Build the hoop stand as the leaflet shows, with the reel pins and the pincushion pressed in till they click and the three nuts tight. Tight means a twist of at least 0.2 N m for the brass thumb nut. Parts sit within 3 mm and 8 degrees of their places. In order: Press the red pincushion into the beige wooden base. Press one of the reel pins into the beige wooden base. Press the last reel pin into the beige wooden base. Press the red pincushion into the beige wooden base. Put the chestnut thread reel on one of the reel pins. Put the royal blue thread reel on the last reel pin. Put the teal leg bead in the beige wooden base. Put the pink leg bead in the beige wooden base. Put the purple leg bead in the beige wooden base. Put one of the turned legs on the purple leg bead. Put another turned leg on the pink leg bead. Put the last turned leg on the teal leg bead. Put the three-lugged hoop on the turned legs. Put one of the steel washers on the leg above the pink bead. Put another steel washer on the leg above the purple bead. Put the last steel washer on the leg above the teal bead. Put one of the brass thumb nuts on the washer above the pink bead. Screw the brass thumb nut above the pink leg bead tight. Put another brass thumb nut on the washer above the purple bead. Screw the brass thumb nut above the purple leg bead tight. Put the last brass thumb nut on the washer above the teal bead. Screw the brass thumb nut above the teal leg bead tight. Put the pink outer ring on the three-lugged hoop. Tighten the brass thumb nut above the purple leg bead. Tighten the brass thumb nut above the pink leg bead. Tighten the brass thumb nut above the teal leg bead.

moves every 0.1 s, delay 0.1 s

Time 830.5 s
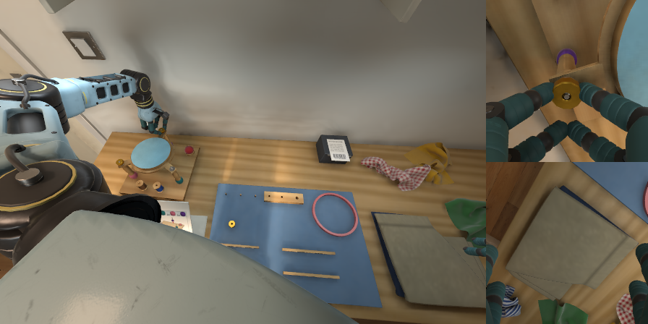C557 R635605250500600500449500586112t519434631i519566631m481566631r481434631e614546176 L410642384493600503451499413014t519514630i519484630m481494628r481507628e403554314 E529557

hold
hold
hold
hold
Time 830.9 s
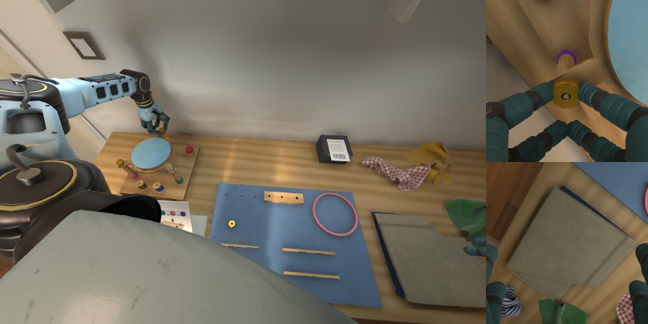C557 R635605250500600500449500586112t519434631i519566631m481566631r481434631e614546176 L410641385494600504439500421014t519514630i519484631m481494628r481507628e403554314 E529557

L499501499501501501500
L500501500501508501500
L500502501500516501500
L501502502500521500500
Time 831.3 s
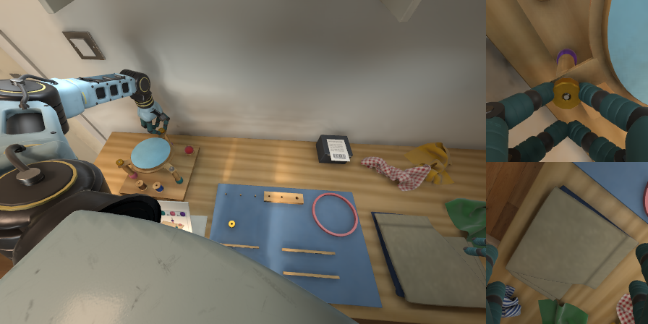C557 R635605250500600500449500586112t519434631i519566631m481566631r481434631e614546176 L410641385494600505437500423014t519514630i519484630m481494628r481507628e403554314 E529557

L502502502500522500500
L502502502500516500500
hold
hold
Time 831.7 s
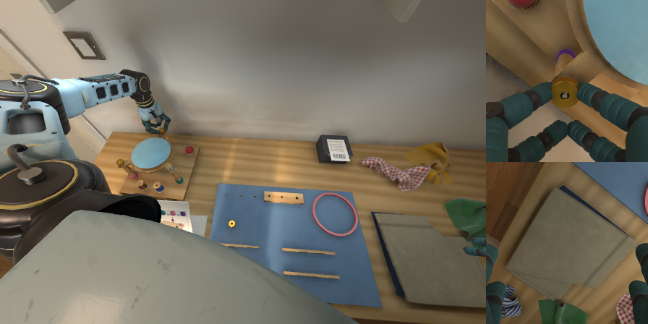C557 R635605250500600500449500586112t519434631i519566631m481566631r481434631e614546176 L411641386495600506420500440014t519514630i519483631m481494628r481507628e403555315 E529557

hold
hold
hold
L500501500501508501500e500497501
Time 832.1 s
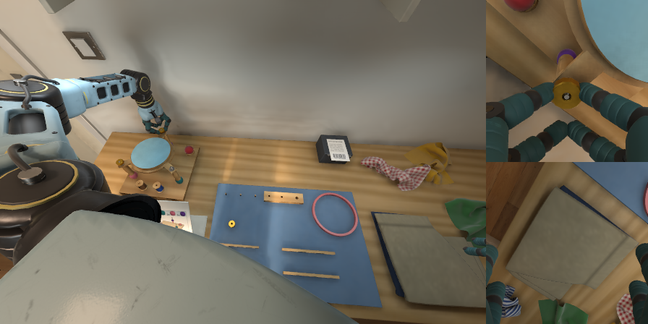C557 R635605250500600500449500586112t519434631i519566631m481566631r481434631e614546176 L411641386495600506418500442014t519515630i519485630m481494628r481507628e403555315 E529557

L501501501501516500500e501497502
L502500501500522500500
L503501502500522500500
L502501501501516500500
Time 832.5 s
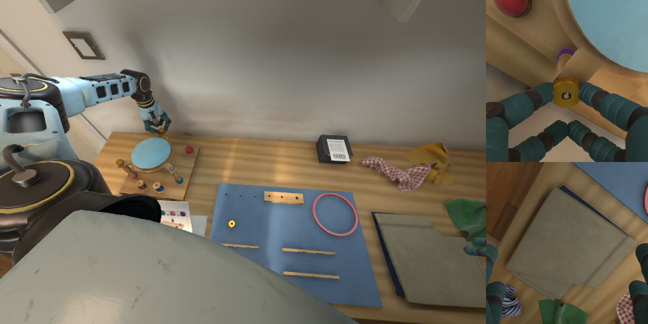C557 R635605250500600500449500586112t519434631i519566631m481566631r481434631e614546176 L412642387496600506410500455014t519514630i519484631m481494628r481507628e404554315 E529557

hold
hold
hold
hold
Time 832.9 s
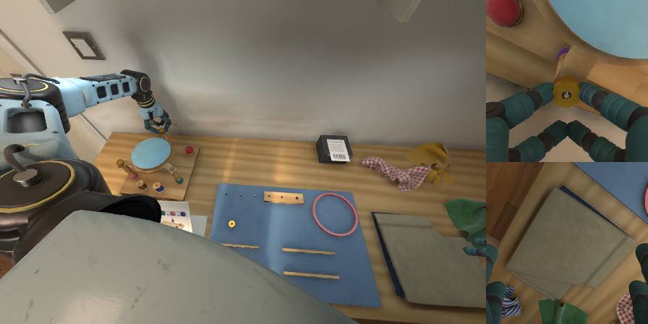C557 R635605250500600500449500586112t519434631i519566631m481566631r481434631e614546176 L412642387497600508405500468014t519515630i519484631m481494628r481507628e404554315 E529557

Lt500495499i500509497
Lt500498500i500504499m500499500r500501500
L500500499500500501500t500501500i500499500m500498500r500502500
Lt500502500i500497500m500496500r500504500
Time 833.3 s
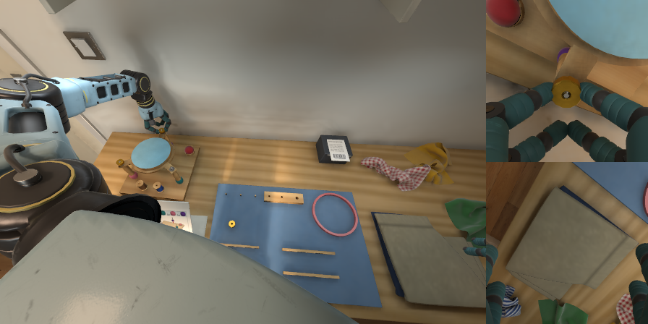C557 R635605250500600500449500586112t519434631i519566631m481566631r481434631e614546176 L412642387498600508405500468015t519515630i519484631m481494628r481508628e404554315 E529557

Lt500506500i500494500m500491501r500508501
Lt500510500i500491500m500487502r500512502
Lt500507500i500494500m500488502r500511502
Lm500491502r500509502
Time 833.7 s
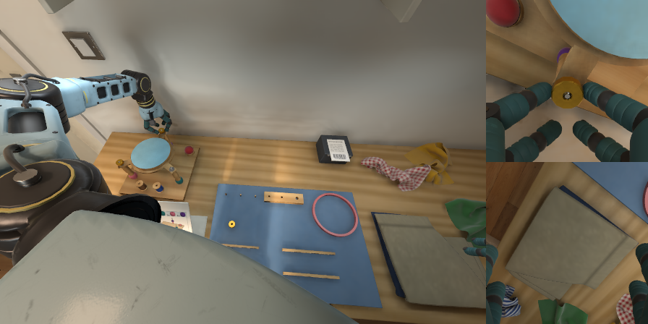C557 R635605250500600500449500586112t519434631i519566631m481566631r481434631e614546175 L412642387497600507405499468027t519522630i519479631m481486629r481515629e404554314 E529557

hold
Lt500500501m500497501
hold
Lm500498500
Lr500501500
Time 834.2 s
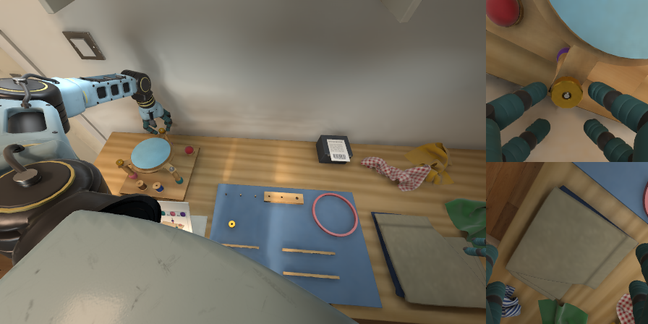C557 R635605250500600500449500586112t519434631i519566631m481566631r481434631e614546175 L412642387497600508405499468033t519525631i519476631m481476631r481524631e404554314 E529557

Lm500499500
hold
hold
hold
L500498499
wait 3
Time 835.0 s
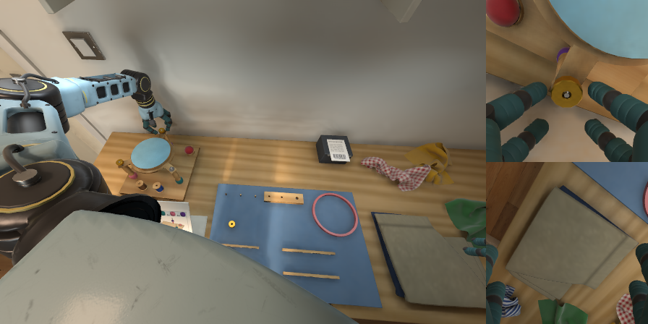C557 R635605250500600500449500586112t519434631i519566631m481566631r481434631e614546175 L412642387497600508405499468033t519525631i519476631m481476631r481524631e403554314 E529557

L499499498500495500500
L499499498500489500500
L498499498501486500500
L498500498501485500500
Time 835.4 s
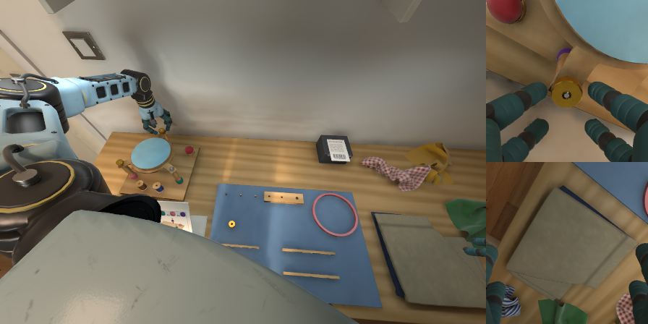C557 R635605250500600500449500586112t519434631i519566631m481566631r481434631e614546175 L412641387496600507408499461033t519525631i519476631m481476631r481524631e403554314 E529557

L498500497501485500500
L499499497500485500500
L499499498500490500500
hold
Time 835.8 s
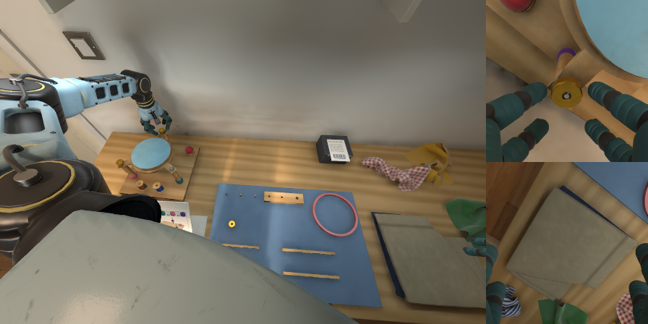C557 R635605250500600500449500586112t519434631i519566631m481566631r481434631e614546175 L411641386495600507417500444033t519525631i519476631m481476631r481524631e403554314 E529557

hold
hold
Lt499494499i500504500m500504500r500496500
hold
Lt500495500i500504500m500504500r500496500
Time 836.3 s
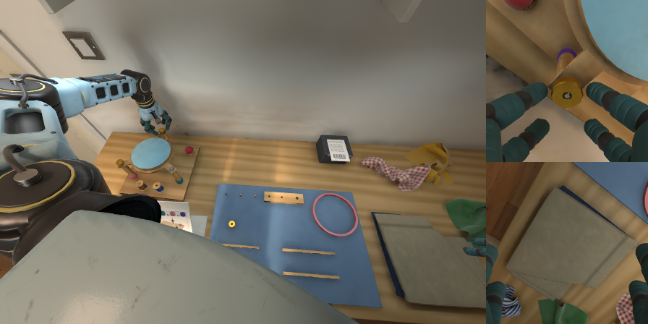C557 R635605250500600500449500586112t519434631i519566631m481566631r481434631e614546175 L411641386495600507418500443028t519522631i519477631m481477631r481523631e403554314 E529557

Lt500496500i500504500m500504500r500496500
Lt500501500i500504500m500504500r500496500
Li500499500m500504500r500496500
Li500499500m500504500r500496500
Lm500504500r500496500
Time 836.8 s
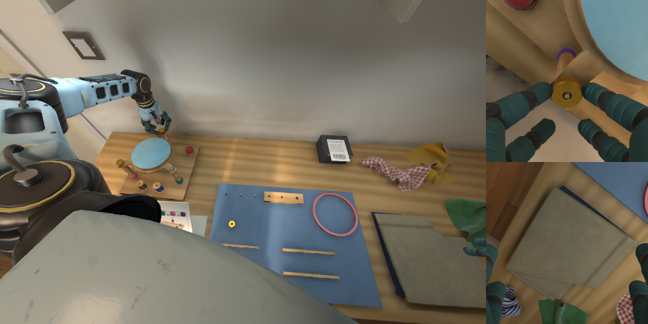C557 R635605250500600500449500586112t519434631i519566631m481566631r481434631e614546175 L411641386495600507418500443024t518521631i519480631m481482631r481518631e403554314 E529557

Lm500504500r500496500
Lm500504500r500496500
Lm500504500r500496500
Lm500504500r500496500
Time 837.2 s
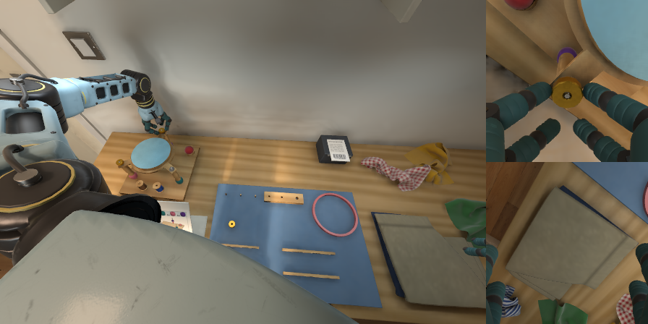C557 R635605250500600500449500586112t519434631i519566631m481566631r481434631e614546175 L411641386495600507418500443025t518521631i519479631m481488631r481512631e403554314 E529557

Lm500504500r500496500
Lm500504500r500496500
Lm500504500r500496500
Lm500504500r500496500
Lt500498500i500504499m500502499r500497499
Lt500494498i500510497m500508496r500492496
Lt500496500i500505500m500503500r500497500
Lt500499500i500503500m500503499r500496499
Lt500495498i500508497m500509496r500491496
Lt500491497i500514495m500514493r500486493
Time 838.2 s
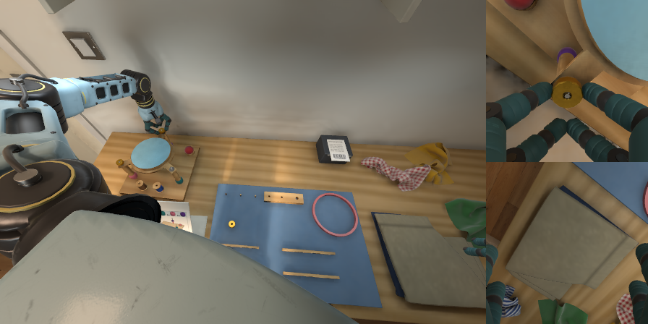C557 R635605250500600500449500586112t519434631i519566631m481566631r481434631e614546175 L411641386495600507418500443022t518519631i519481631m481494631r481506631e403554314 E529557

L500500499500504500500m500514493r500486493
L501500500500510500500i500514495m500515493r500485493
L502500501500516500500t500493497i500513495
L502499501500520500500
L501499500501517500500t500493498r500486493
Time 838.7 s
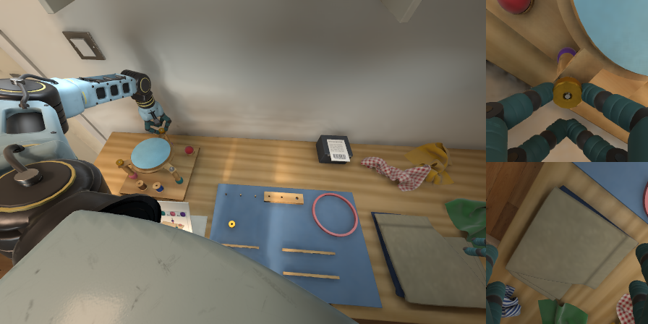C557 R635605250500600500449500586112t519434631i519566631m481566631r481434631e614546175 L412642386495600507413500452016t518517630i519484630m481496630r481504631e403554314 E529557

L501499500501510500500
L500499499
hold
hold
